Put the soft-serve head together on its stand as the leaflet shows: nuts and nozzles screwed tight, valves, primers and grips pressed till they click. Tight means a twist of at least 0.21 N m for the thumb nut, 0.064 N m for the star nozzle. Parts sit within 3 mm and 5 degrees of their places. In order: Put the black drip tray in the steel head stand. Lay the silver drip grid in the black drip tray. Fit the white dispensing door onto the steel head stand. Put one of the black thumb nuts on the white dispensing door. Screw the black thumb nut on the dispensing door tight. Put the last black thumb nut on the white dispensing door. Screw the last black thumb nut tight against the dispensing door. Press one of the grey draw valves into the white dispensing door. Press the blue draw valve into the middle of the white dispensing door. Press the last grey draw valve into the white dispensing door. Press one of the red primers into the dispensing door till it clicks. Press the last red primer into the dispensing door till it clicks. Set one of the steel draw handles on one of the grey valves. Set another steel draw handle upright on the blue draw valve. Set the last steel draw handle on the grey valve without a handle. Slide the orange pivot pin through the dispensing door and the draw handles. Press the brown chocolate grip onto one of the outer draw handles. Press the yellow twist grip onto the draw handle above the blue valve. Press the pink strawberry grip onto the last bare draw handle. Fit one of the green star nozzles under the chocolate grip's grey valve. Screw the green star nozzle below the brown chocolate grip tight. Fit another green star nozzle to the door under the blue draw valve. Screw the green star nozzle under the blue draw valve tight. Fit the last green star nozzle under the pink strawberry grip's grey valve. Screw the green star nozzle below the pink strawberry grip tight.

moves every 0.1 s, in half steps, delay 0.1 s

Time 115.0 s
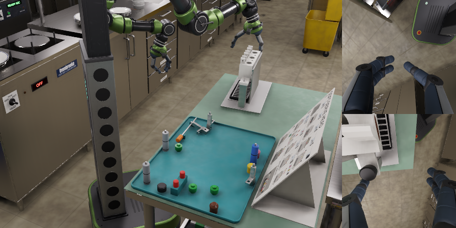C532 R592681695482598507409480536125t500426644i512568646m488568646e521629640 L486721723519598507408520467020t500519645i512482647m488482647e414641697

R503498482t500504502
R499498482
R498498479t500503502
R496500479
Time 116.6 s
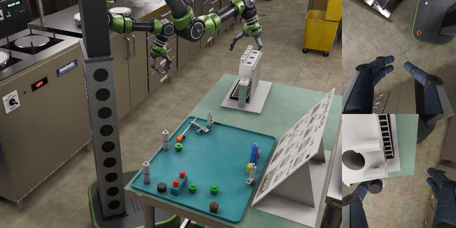C532 R589681686482598507409481537121t500430645i512568646m488568646e516634634 L487721722519598507407520467020t500519645i512482647m488482647e413641697

R481500507
R482500511
R483498513
R485498514
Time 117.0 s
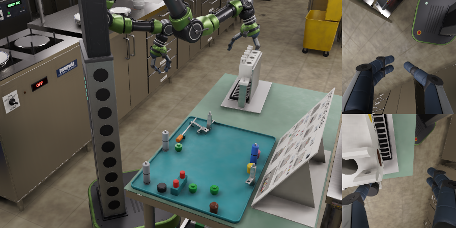C532 R586681686482598507409481538118t500433647i512568646m488568646e515635634 L486721722519598507408520467020t500519645i512482647m488482647e414641697

R487498514t500502500
R491500515
R491500517t500498499
R493498517t500497499
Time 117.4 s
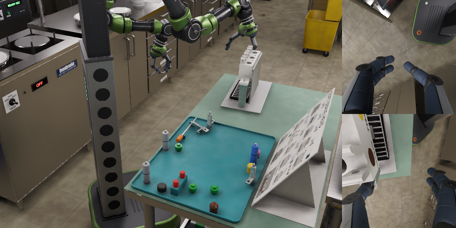C532 R584681688482598507409481538115t500436647i512568646m488568646e514635634 L486721722519598507408520467020t500519645i512482647m488482647e414641697

R495498519t500496499
R499498518t500495498
R501498518t500494498
R501498518t500494498
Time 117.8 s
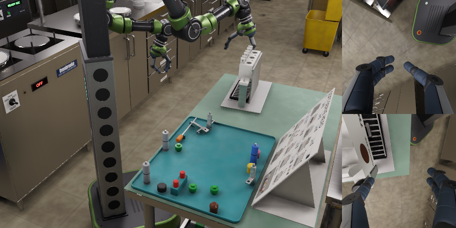C532 R583681691482598507409480538115t500436647i512568646m488568646e514635636 L486721722519598507408520467020t500519645i512482647m488482647e414641697

R503498517t500493498
R506498513t500493498
R508498512t500493498
R510496510t500492498
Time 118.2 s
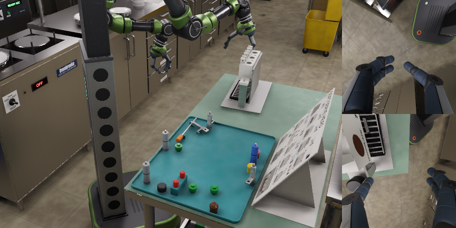C532 R583681694481598507409480537117t500434646i512568646m488568646e515634637 L486721723519598507408520467020t500519645i512482647m488482647e414641697

R512496510
R515496509t500492497
R517498507t500492497
R519498505t500491496
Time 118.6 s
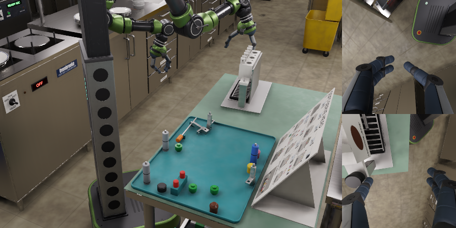C532 R584681696481598507409480537118t500433647i512568646m488568646e516632639 L486721723519598506408520467020t500519645i512482647m488482647e414641698

R518496503
R517496497t500490496
R518496493
R518496491
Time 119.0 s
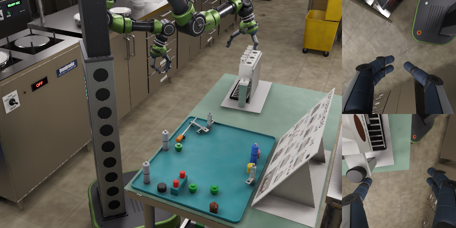C532 R587681697481598507409480536120t500431645i512568646m488568646e518631640 L486721723519598506408520467020t500519645i512482647m488482647e414641697

R518496491
R514498488t500494498
R512498488t500497499
R510498488t500500501
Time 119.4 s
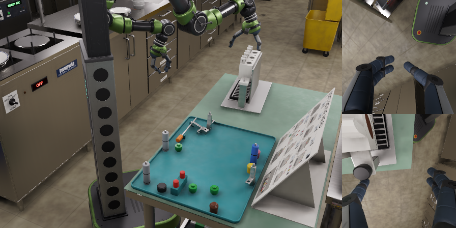C532 R590681696481598507409480536126t500425643i512568646m488568646e520629641 L486721723519598506408520467020t500519645i512482647m488482647e414641697

R510498488t500502501
R508498487t500504501
R506500487t500504501
R504500487t500504501
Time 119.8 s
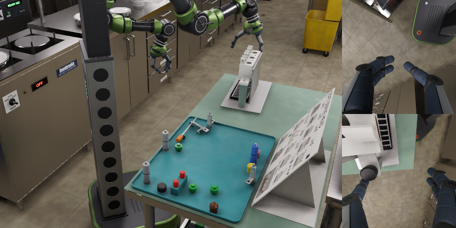C532 R592681695482598507409480536125t500426644i512568646m488568646e521629640 L486721723519598507408520467020t500519645i512482647m488482647e414641697

R501500484t500504501
R499498484t500504501
R497498481t500503501
R495500481t500503501
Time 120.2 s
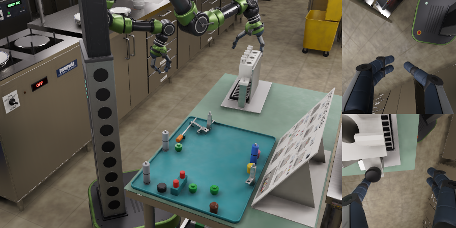C532 R593681693482598507409480536122t500429645i512568646m488568646e521630639 L486721723519598506408520467020t500519645i512482647m488482647e414641697

R493500481t500503501
R489500482t500504502
R487498483
R486498485t500505502
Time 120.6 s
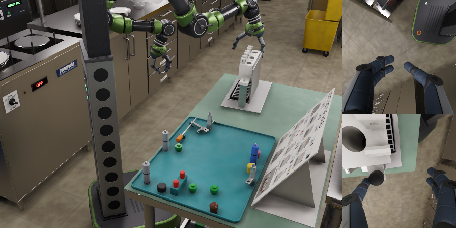C532 R593681690482598507409481536122t500429645i512568646m488568646e520631637 L486721723519598507408520467020t500519645i512482647m488482647e413641697

R488496488
R491492492t500507502
R494486497
R496484499t500507502
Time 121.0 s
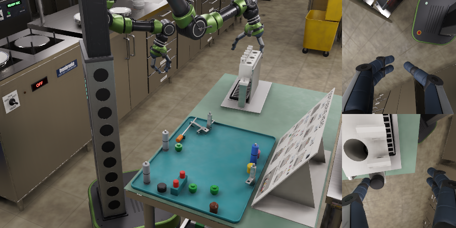C532 R591681688482598507409481536122t500429645i512568646m488568646e519632636 L487721723519598507408520467020t500519645i512482647m488482647e413641697

R496482501t500507502
R496482501
R495480503t500507502
R495482503t500507502
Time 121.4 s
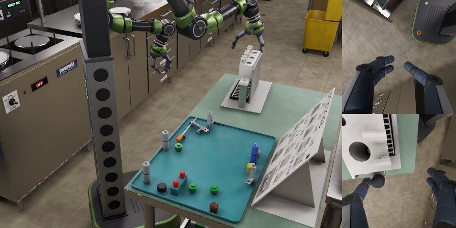C532 R591679688482598507409480537121t500430645i512568646m488568646e519632636 L487721722519598507407520467020t500519645i512482647m488482647e413641697

R498482502t500505502
R500484500
R500486500t500498499
Rt500495498
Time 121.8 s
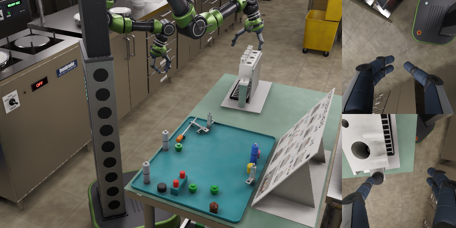C532 R591676688482598507409481537114t500437647i512568646m488568646e519632636 L486721723519598507408520467020t500519645i512482647m488482647e414641697

Rt500495498
hold
hold
R507500495499494496500t500508500i500491500m500490500
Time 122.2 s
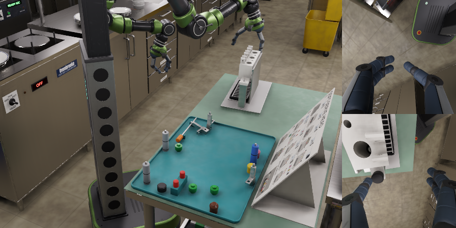C532 R591675688482598507409480537119t500432646i512568646m488568646e519632637 L486721723519598507408520467020t500519645i512482647m488482647e414641697

R516504493497486491500t500512500i500487500m500487500
R528510489498478487500t500512500i500488500m500487500
R539514487497472485500t500511500i500488500m500487500
R546516484495466481500t500511500i500488500m500487500
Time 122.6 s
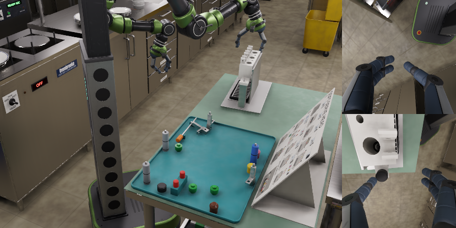C532 R595676687486599504405485529095t500443646i512555646m488555646e519632636 L486721723519598507408520467020t500519645i512482647m488482647e414641697

R544520483496466479500t500511500i500488500m500487500
R535528486497472483500t500511500i500488500m500487500
R522534490498482487500t500511500i500488500m500487500
R512534492499490494500t500512500i500488500m500488500
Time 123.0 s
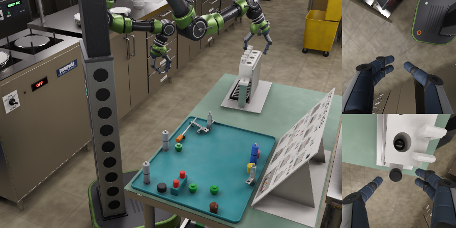C532 R602680685495600500401495511067t500457646i512541646m488540646e519633634 L486721723519598507408520467020t500519645i512482647m488482647e414641697

R503530494t500512500i500489500m500495500
R498520498t500505500i500495500m500495500
Ri500499500m500499500
Rt500504499i500497500m500495500
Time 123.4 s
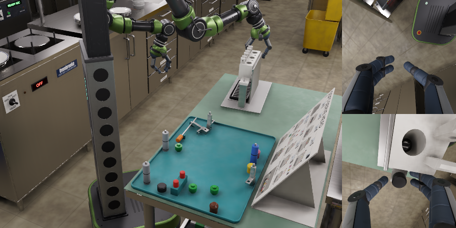C532 R603685685497600500400497508046t500468646i512531647m488531646e518633634 L486721723519598507408520467020t500519645i512482647m488482647e414641697

R498498498t500502500i500498500m500498500
Rt500504499i500497500m500498500
Rt500501500i500499500
Rt500500501
Rt500503500i500496500m500496500
Rt500505500i500495500
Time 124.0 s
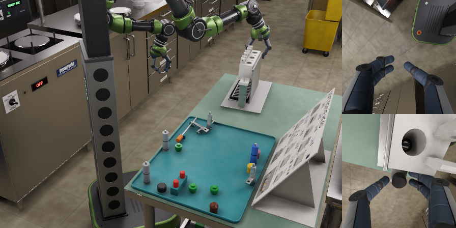C532 R603685685497600500400497508041t500470646i512528647m488529646e518633633 L486721723519598507408520467020t500519645i512482647m488482647e414641697

Rt500506500i500495500m500496500
Rt500505500i500495500m500496500
Rt500505500i500495500m500496500
Rt500505500i500495500m500496500
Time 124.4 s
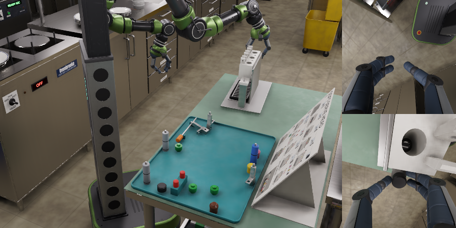C532 R603685685497600500400497508029t500477646i512523647m488524646e518633633 L486721723519598507408520467020t500519645i512482647m488482647e414641697

Rt500501500i500495500m500496500
Ri500495500m500496500
Ri500495500m500501500
Rt500502500i500499500m500499500
R498500500500502500500t500510497i500495498m500494498
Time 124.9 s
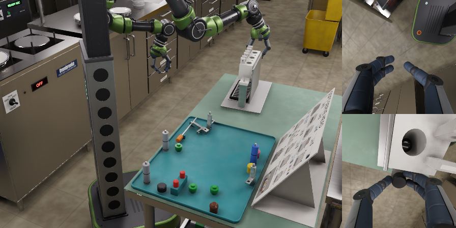C532 R603685685497600500400497508025t500477646i512517647m488521647e518633633 L486721723519598507408520467020t500519645i512482647m488482647e414641697

R498500498500508500500t500517494i500490496m500488497
R498500498500514500500t500515494m500490497
R498498500500520500500t500516494i500489496m500488496
R496498499500522500500
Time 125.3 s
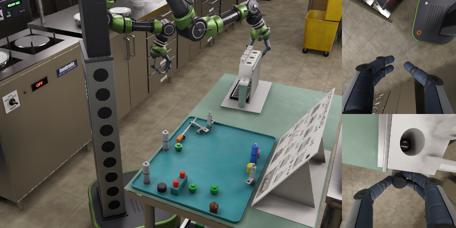C532 R603685684497600500401497513021t500480645i512516646m488520646e519633634 L487721723519598507408520467020t500519645i512482647m488482647e414641697

R496498499500522500500t500517493i500488495m500486495
R498498500498522500500t500519492i500486495m500484495
R498498500498522500500t500521491i500485494m500483494
R496498499498522500500
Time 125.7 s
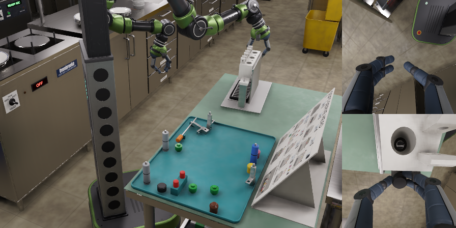C532 R603685684497600500404497526020t500480645i512515646m488520646e520632635 L486721723519598507408520467020t500519645i512482647m488482647e414641697

R496498499500522498500
R498498500500522498500
R498498500500522500500
R498498500498524500500
